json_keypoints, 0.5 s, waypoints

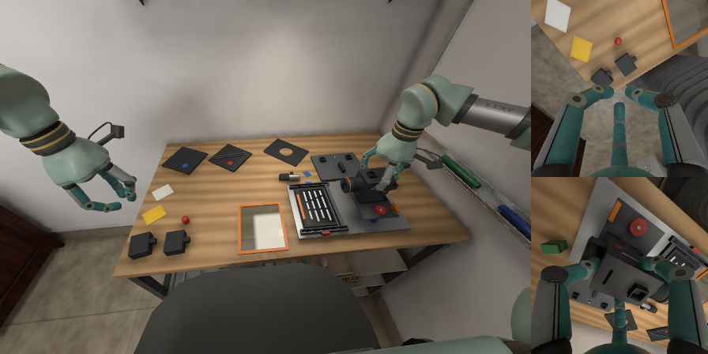R 471 -386 923, 0 0 -100, -3 100 0, 61, tips 0 -37 146, 34 19 146, -34 20 146. L 403 284 998, 0 -18 -98, 0 -98 18, 20, tips 0 18 147, 16 -9 147, -15 -9 147. Base. Head -6 46. Camera 106 -9 1340, 69 -7 -72, -10 -100 0
{"right": {"points": [471.1, -385.7, 1042.6, 471.9, -426.0, 922.6, 469.8, -345.2, 922.6], "thumb": [0.0, -37.3, 145.6], "index": [33.9, 19.3, 146.0], "middle": [-33.6, 19.7, 145.9]}, "left": {"points": [402.2, 304.8, 1115.7, 402.7, 264.0, 1001.1, 402.7, 303.3, 994.1], "thumb": [0.0, 18.0, 146.8], "index": [15.8, -9.0, 146.9], "middle": [-15.3, -9.1, 146.6]}, "base": [0.0, 0.0, 0.000], "head": [-0.100, 0.799]}

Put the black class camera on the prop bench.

{"right": {"points": [462.5, -212.5, 1055.4, 480.7, -239.3, 935.2, 444.0, -184.3, 935.6], "thumb": [0.0, -13.3, 137.6], "index": [0.8, 1.4, 131.0], "middle": [-0.8, 3.4, 131.9]}, "left": {"points": [402.1, 305.5, 1115.6, 402.7, 264.8, 1001.0, 402.6, 303.7, 994.0], "index": [15.4, -8.6, 147.1], "middle": [-15.6, -8.5, 146.7]}, "base": [0.0, 0.1, 0.000], "head": [-0.100, 0.796]}
